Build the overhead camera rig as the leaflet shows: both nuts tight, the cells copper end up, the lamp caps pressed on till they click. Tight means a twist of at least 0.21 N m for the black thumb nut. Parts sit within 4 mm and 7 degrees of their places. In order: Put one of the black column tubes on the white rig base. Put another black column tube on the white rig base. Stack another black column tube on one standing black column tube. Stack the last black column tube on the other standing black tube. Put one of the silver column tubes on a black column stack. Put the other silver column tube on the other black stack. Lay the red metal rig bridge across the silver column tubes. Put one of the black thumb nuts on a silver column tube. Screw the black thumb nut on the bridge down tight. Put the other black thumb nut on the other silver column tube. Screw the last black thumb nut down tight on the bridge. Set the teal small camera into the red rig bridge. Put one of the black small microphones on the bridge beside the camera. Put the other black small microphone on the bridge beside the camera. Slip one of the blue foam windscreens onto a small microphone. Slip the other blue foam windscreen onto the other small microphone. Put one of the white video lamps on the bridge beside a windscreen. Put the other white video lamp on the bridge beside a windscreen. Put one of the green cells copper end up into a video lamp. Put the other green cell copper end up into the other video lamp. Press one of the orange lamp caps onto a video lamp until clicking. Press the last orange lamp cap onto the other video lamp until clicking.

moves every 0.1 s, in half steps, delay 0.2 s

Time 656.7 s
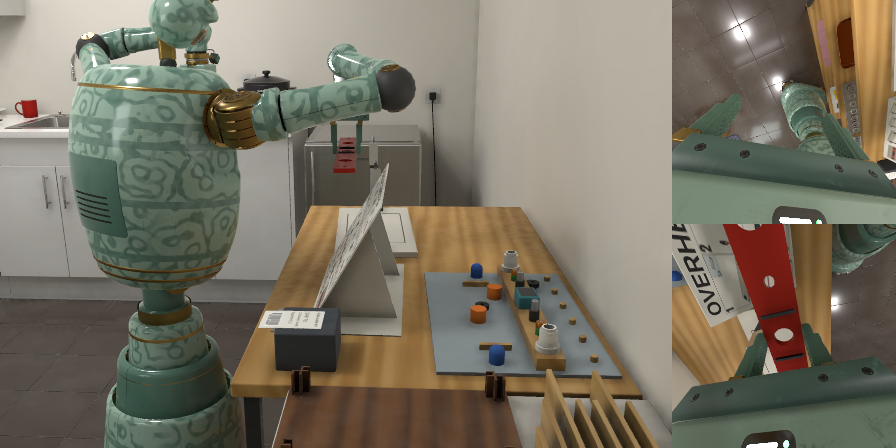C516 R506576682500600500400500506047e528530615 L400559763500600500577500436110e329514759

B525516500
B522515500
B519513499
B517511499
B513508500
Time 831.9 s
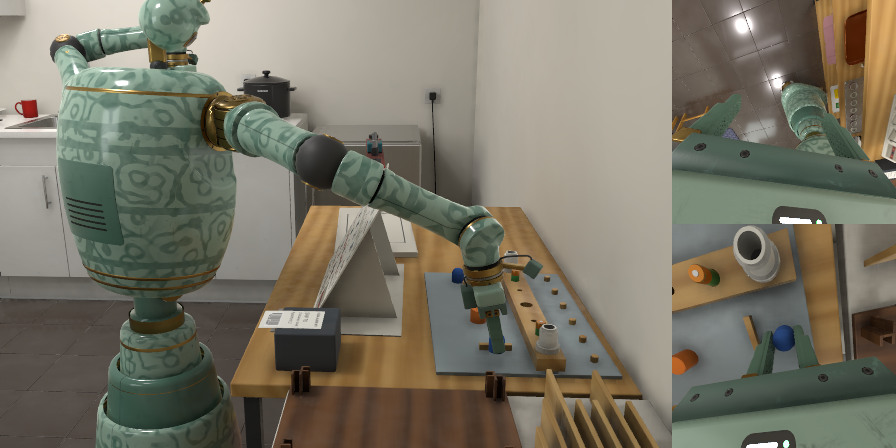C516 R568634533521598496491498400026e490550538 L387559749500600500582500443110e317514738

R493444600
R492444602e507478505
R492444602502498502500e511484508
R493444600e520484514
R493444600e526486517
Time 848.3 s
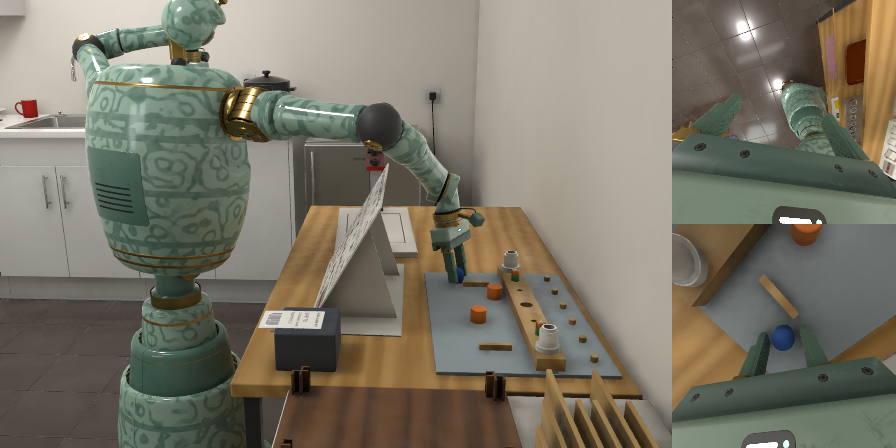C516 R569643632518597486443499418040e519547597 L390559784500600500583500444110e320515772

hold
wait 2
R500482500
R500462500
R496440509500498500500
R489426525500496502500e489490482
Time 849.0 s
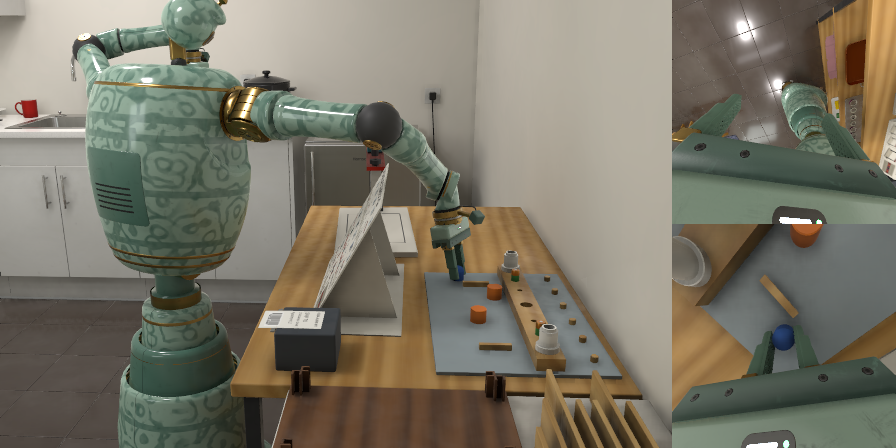C516 R569639632518597487443499418026e518545595 L390559784500600500583500444110e320515772

R482420545500492502500
R476420563500488500500
R473420570500488500500
R472420574500488502500
R472420574500486502500
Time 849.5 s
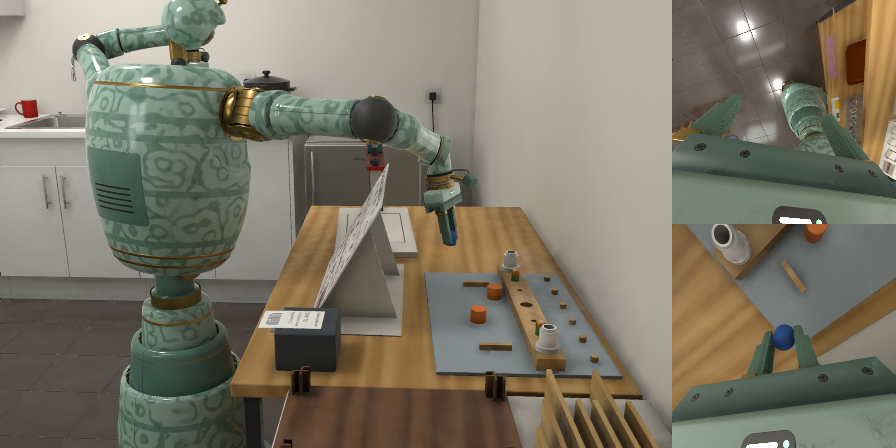C516 R564619645520597488449500414026e516543593 L390559784500600500583500444110e320515772

R472420574500486502500
R472420574500486502500
R472420574500486500500
R472418574500486500500
R472420574500488500500
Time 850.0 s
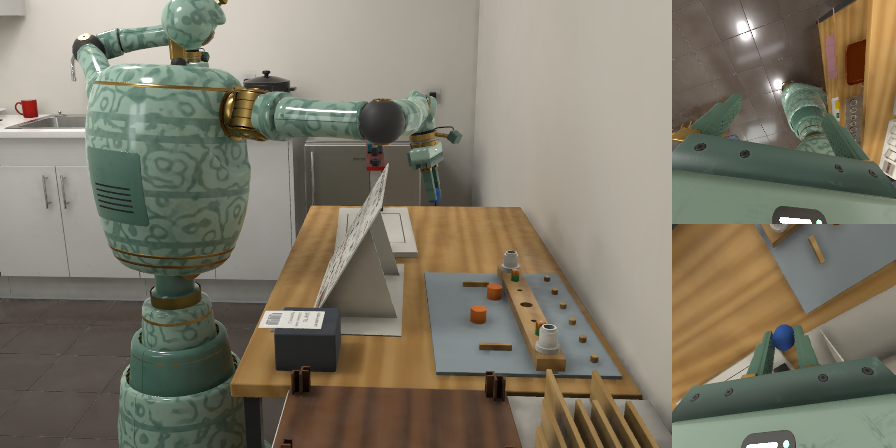C516 R558600662520598490459499409026e521545599 L390559784500600500583500444110e320515772

R472420576500488502500
R470422576500486502500
R466428575500486500500
R462438572500486500500e518462570
R459448572500486500500e512450567
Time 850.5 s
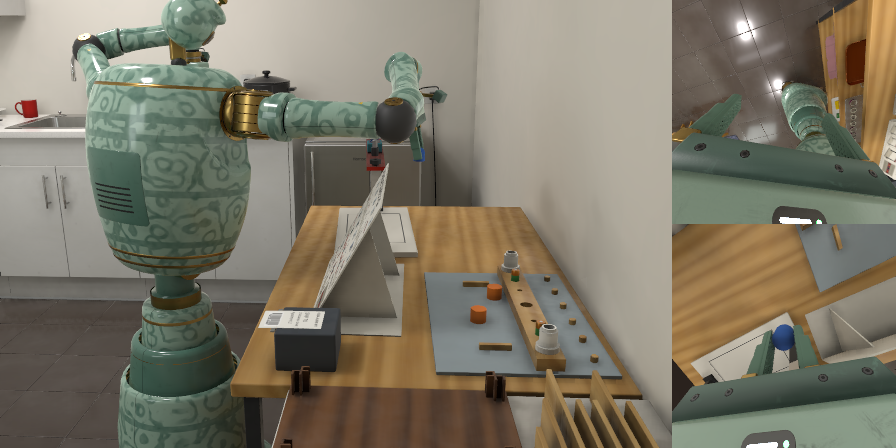C516 R550579682520598493470500405026e528547616 L390559784500600500583500444110e320515772

R455456571500488500500e507446562
R449468570500488500500e503452560
R445476569500488500500e501462561
R439488568500486500500e500476565
R435498567502486500500e498486565
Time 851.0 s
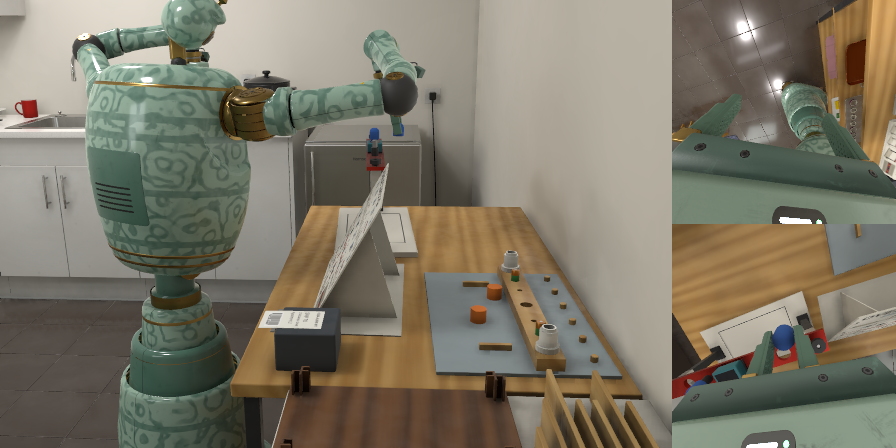C516 R537567704521598495483499401026e531533637 L390559784500600500583500444110e320515772

R433508565502488500500
R434514559502490502500
R447516545502492502500
R464512528502494500500
R481506513500496500500
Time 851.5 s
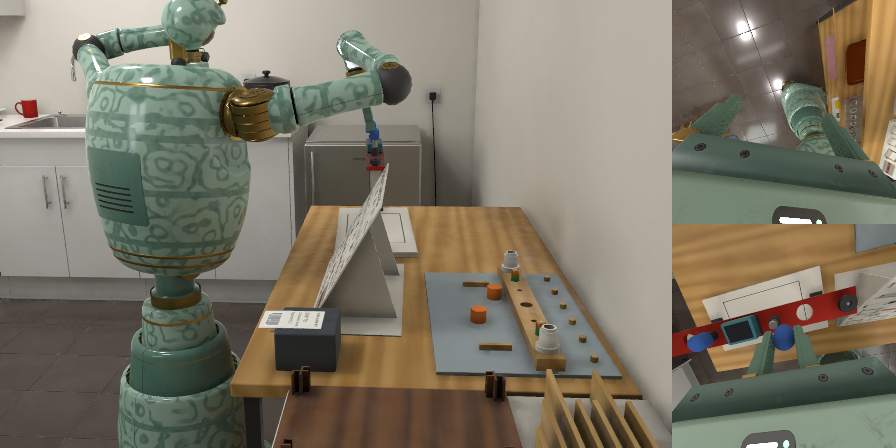C516 R521569719521598498493499400026e530531652 L390559784500600500583500444110e320515772

R493502503
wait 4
R500498498
hold
hold
hold
R513500498502500502500
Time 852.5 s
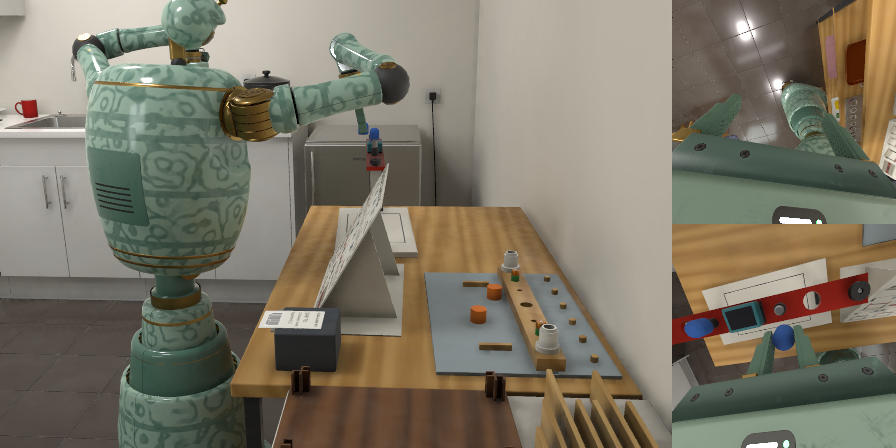C516 R518570722521598499495500400026e529531656 L390559784500600500583500444110e320515772

R525500498504500503500
R535502498506500503500
R536506501508500503500
R526510501506500503500
R512512500
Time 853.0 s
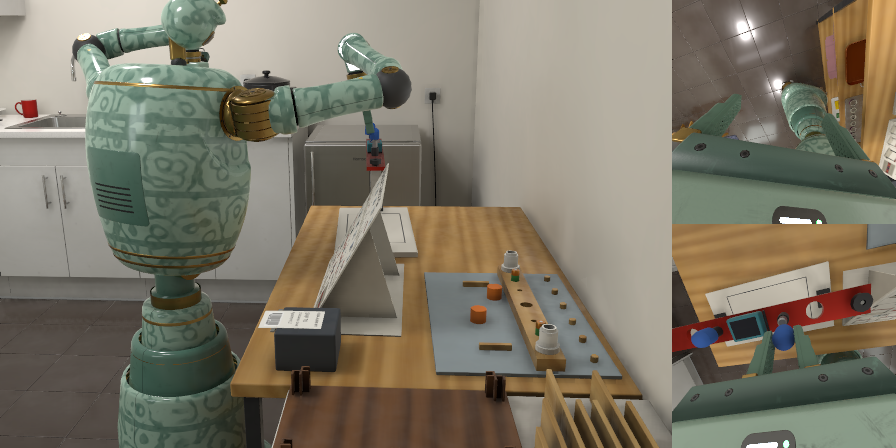C516 R525571722518598502495503400026e530535653 L390559784500600500583500444110e320515772

R502508498
hold
hold
R500500500
hold
R500504500
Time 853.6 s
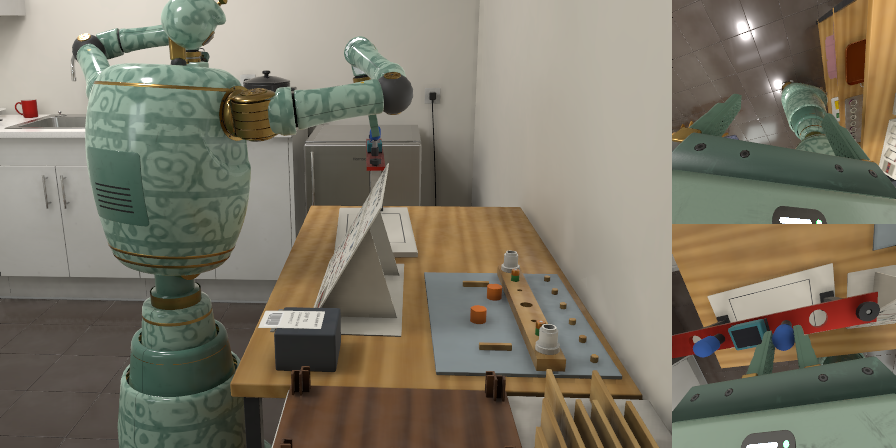C516 R526573722518598503495504400026e531537652 L390559784500600500583500444110e320515772

R498508500
R498510500
R500510500
R500510498
R500512498
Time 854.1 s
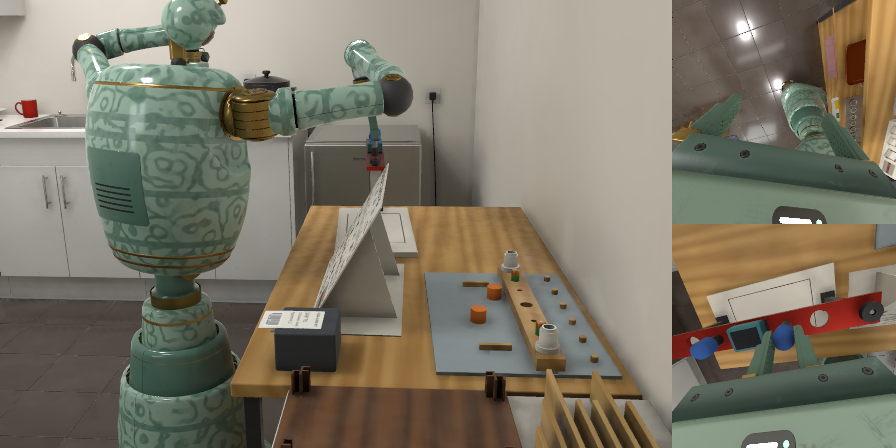C516 R526575722518598503495504400026e531538652 L390559784500600500583500444110e320515772

R500514500
R500510500
R498510498
R498512498
R500510500
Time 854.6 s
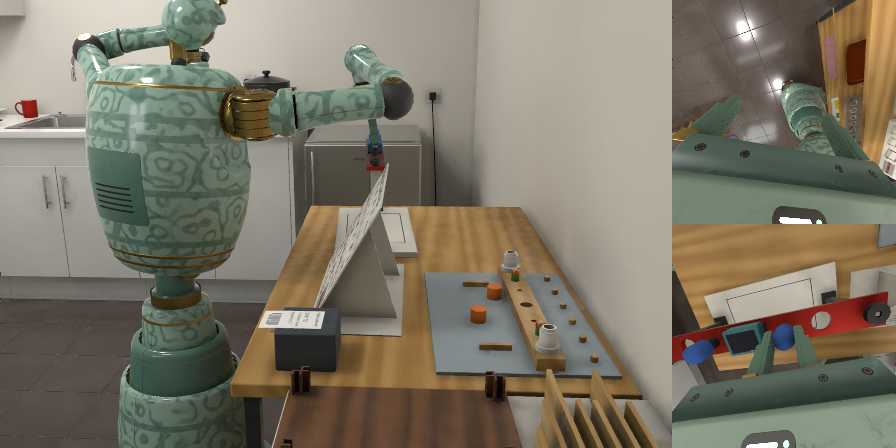C516 R526578722518598503495504400026e531540652 L390559784500600500583500444110e320515772

hold
R500502500500500502500
hold
hold
R500500500
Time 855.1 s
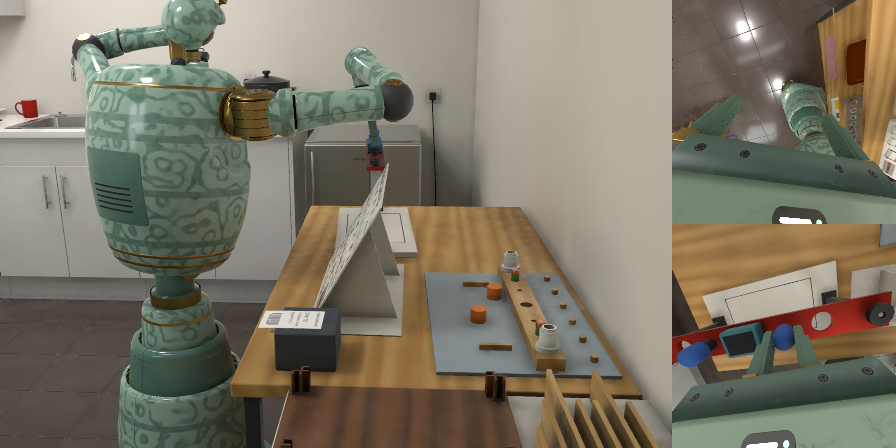C516 R526579722517598503495504400026e531541652 L390559784500600500583500444110e320515772

R498498500500500500515
R500498500500500500510
hold
hold
R498496498
R498480498
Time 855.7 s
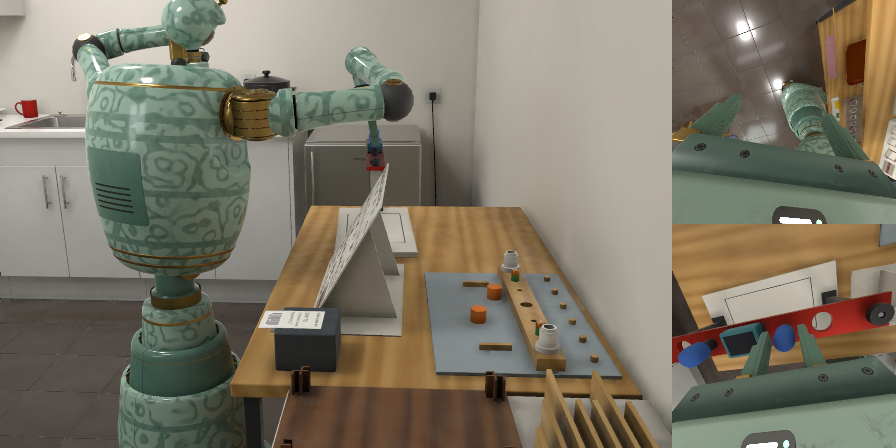C516 R526579722517598503495503400036e531541652 L390559784500600500583500444110e320515772

R500462498
R507448493500500498500
R521446486500500498506
R551474467499502496500
R578510449499502494503
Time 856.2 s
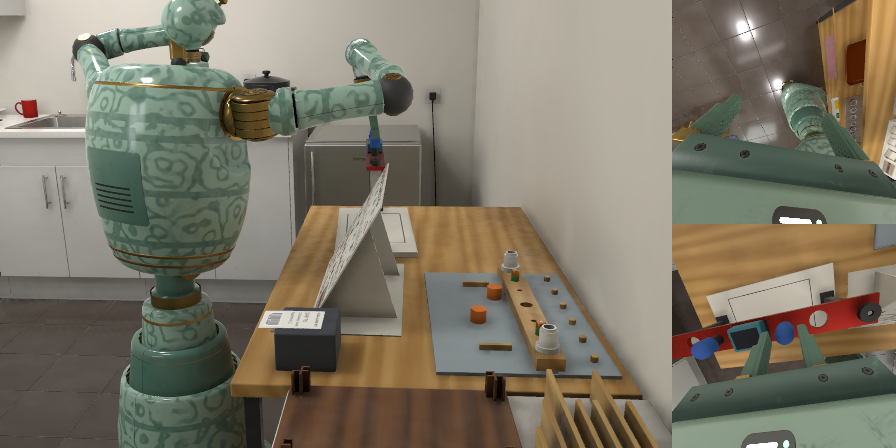C516 R527572721518598503495504400036e531536652 L390559784500600500583500444110e320515772

R589532437499500492500
R586536430499500492500
R574542426497502491500
R567548423497502491500
R563552420499502492500
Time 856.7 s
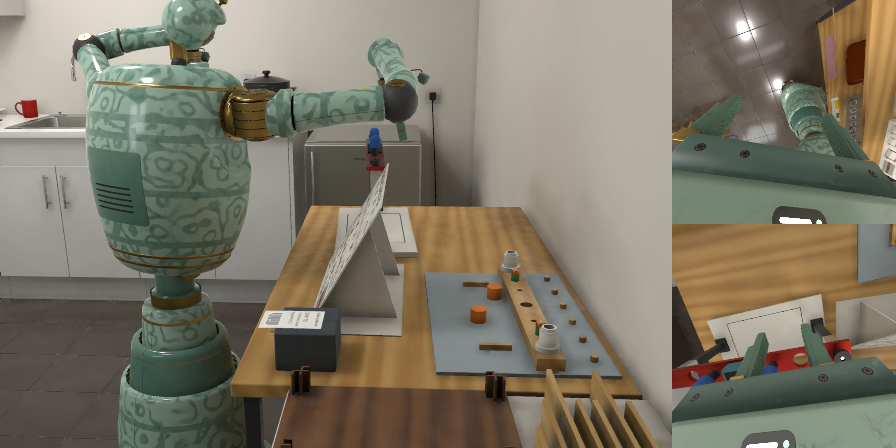C516 R546574708523597502494503400045e532541638 L390559784500600500583500444110e320515772

R560554417499502492500
R558554417499502492500
R558554417499502492500
R559552419499500492500
R560554417499500492500
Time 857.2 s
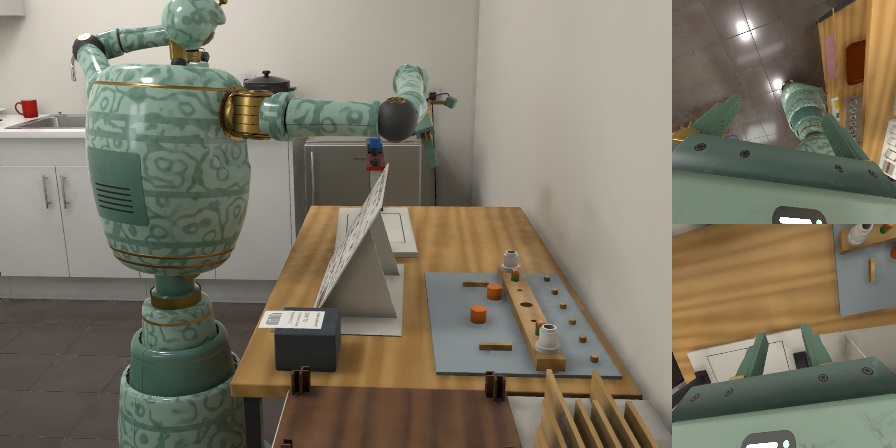C516 R563588686530595500493502400045e529547617 L390559784500600500583500444110e320515772

R560554417499502492500
R558554417499502492500
R558554417500502490500
R558554417500502490500
R560554417499502492500
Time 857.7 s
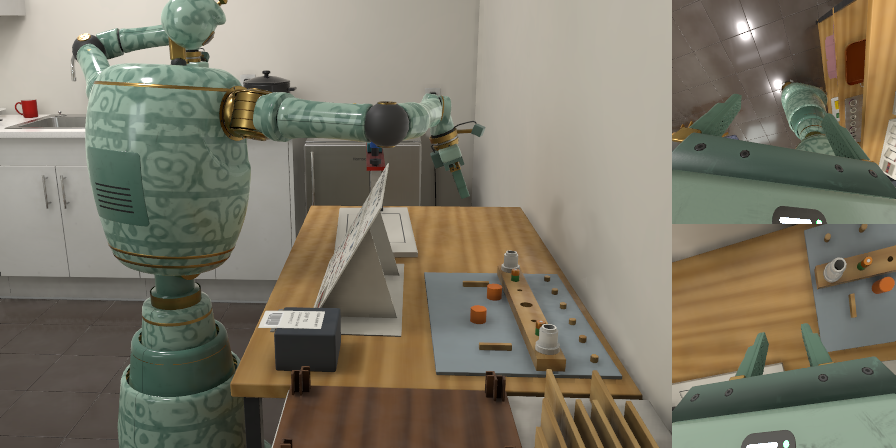C516 R579602664537593498493501400045e523547603 L390559784500600500583500444110e320515772

R559556419499502492500
R557554421499502492500
R552548426499502492500
R541536444499502494500
R527526462499502496500
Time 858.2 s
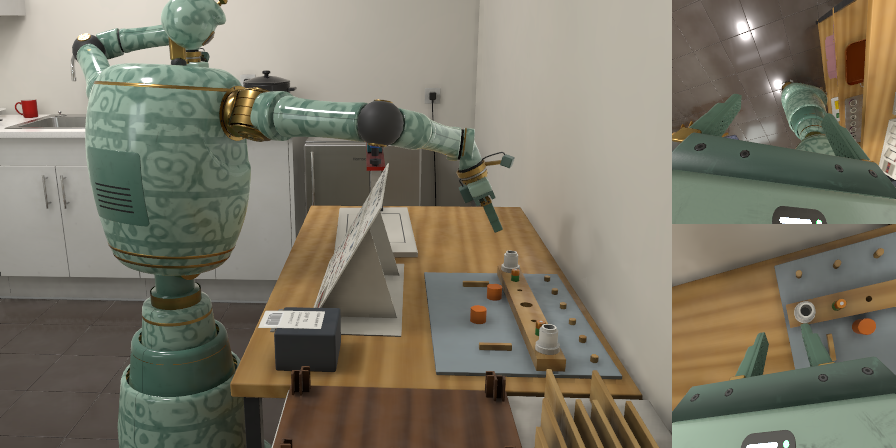C516 R596618640544590496492500400045e519546597 L390559784500600500583500444110e320515772

R513514482
hold
hold
hold
hold
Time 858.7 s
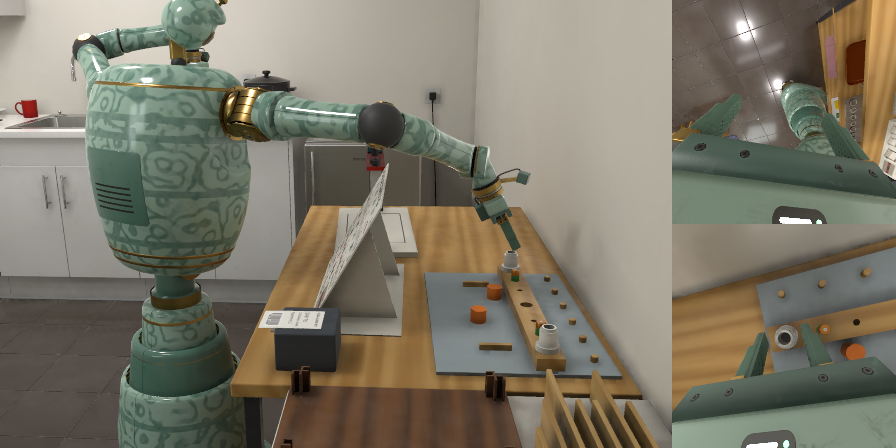C516 R601623632546588495491499400045e520547598 L390559784500600500583500444110e320515772

hold
hold
R498500502
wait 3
R500514500
R500530502498500498500
R500542502
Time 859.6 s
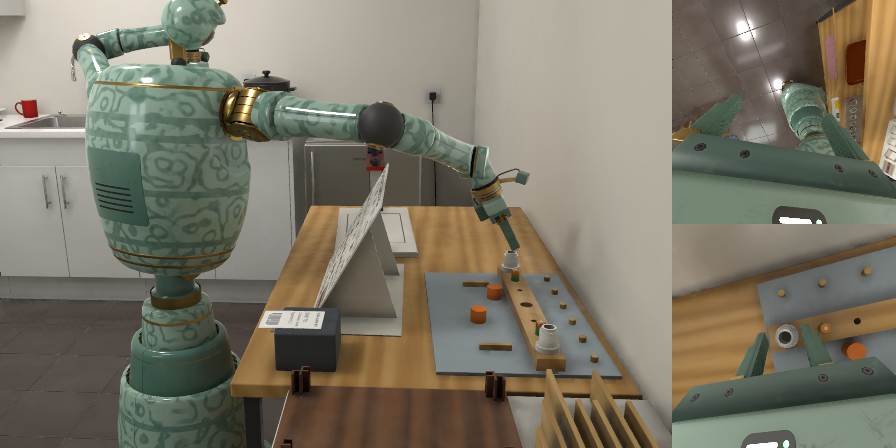C516 R601623633546588495491499400045e520547598 L390559784500600500583500444110e320515772

R500544500
R500536498
R500524500
hold
hold
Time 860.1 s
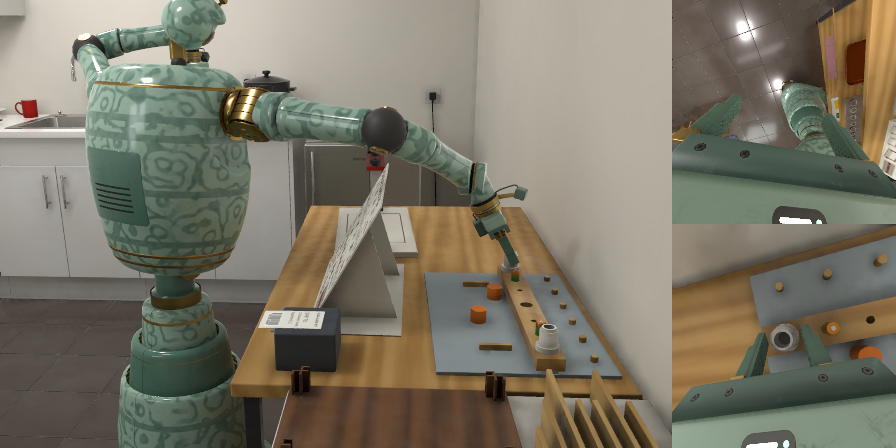C516 R601633633547588495491499400045e522550601 L390559784500600500583500444110e320515772

hold
R500500500500500500460
R500500500500500500460
R500500500500500500463
hold
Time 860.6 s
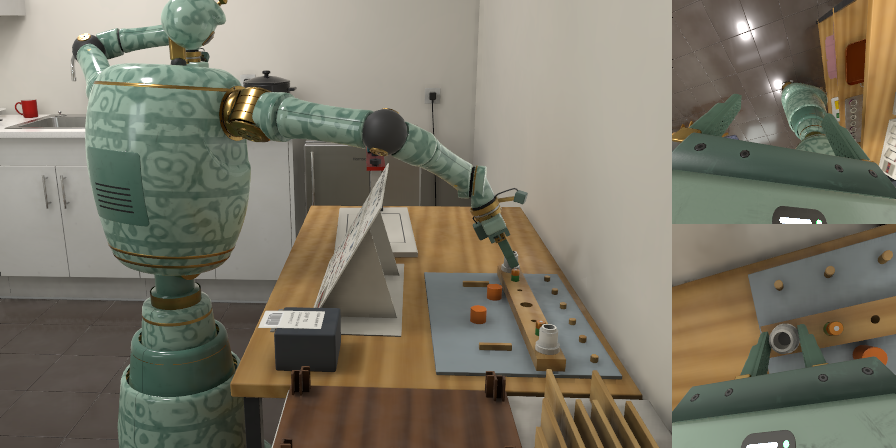C516 R601634633547588495491499400031e522551602 L390559784500600500583500444110e320515772

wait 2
R498482500
R498462500
R495440505
R489428514
R475426538500498500500
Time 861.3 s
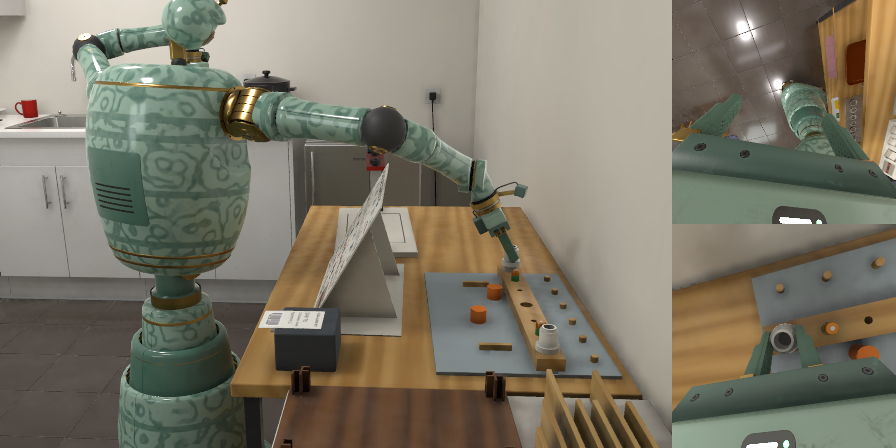C516 R601629633547588494491499400031e521549601 L390559784500600500583500444110e320515772

R460434562
R452442577
R447444582
R446444584500498502500
R446444584
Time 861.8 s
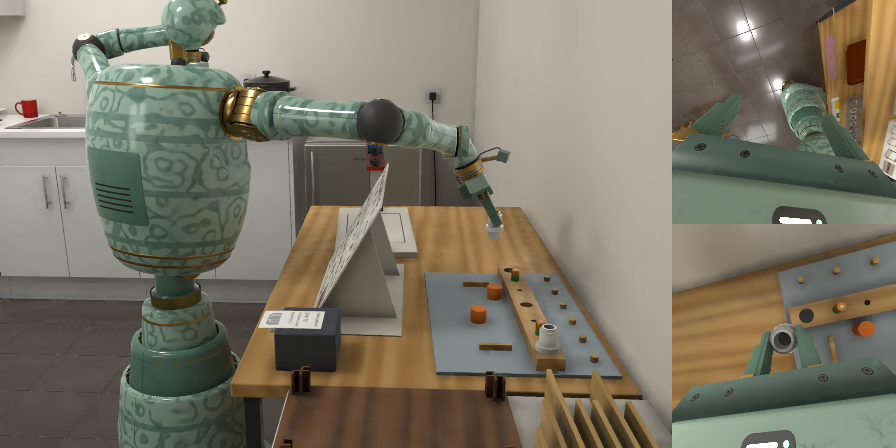C516 R592612647548588495491499400031e519545597 L390559784500600500583500444110e320515772

R447444582
R446446584
R446446584
R446446586e528508560
R446446586498498500500e527502566
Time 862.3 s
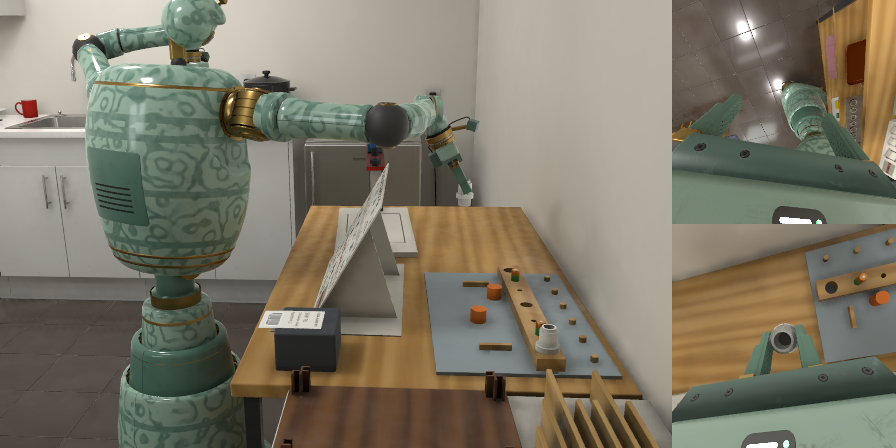C516 R578597669547588496492499400031e523548604 L390559784500600500583500444110e320515772

R448444586
R446448586
R446450586
R448450584
R448452584500498500500
